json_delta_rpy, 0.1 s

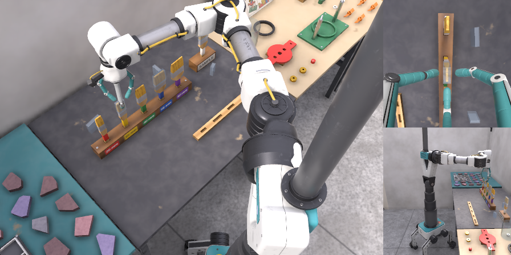R 487 -431 201, 2 -3 -100, 35 -94 3, 37, tips 0 -25 199, 21 12 200, -22 12 200. Base. Camera 185 286 1188, 4 -53 -84, -100 -8 0

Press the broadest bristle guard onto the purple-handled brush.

{"arm": {"position": {"x": 6.7, "y": 0.0, "z": 21.4}, "rotation": {"roll": 0.0, "pitch": 0.4, "yaw": 2.9}}}
